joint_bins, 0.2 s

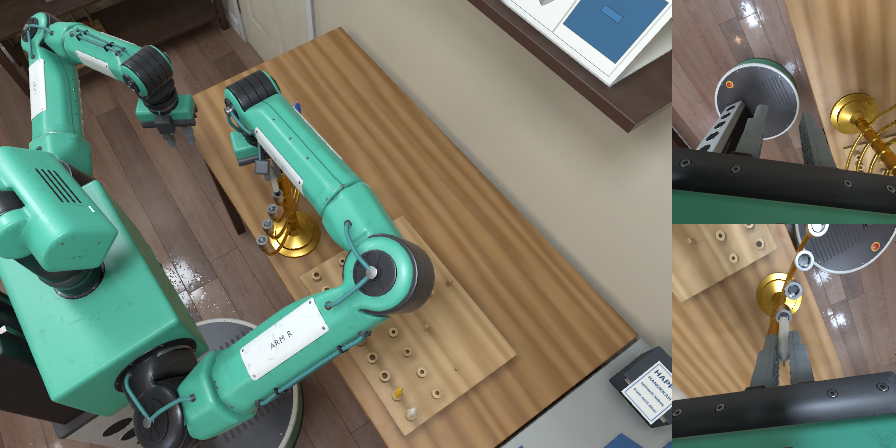R joints 121 13 -91 104 -59 89 19, 426 52 344, 0 0 -100, -95 32 0, 11. L joints 107 72 -76 142 117 -104 130, 326 290 282, 0 0 -100, 83 -56 0, 34. Torso joints 626. Base. Camera 226 -487 1146, 26 40 -88, 81 -58 -3

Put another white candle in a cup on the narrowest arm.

125 128 125 132 124 124 131 0 128 128 128 128 128 128 128 78 128 128 128 128
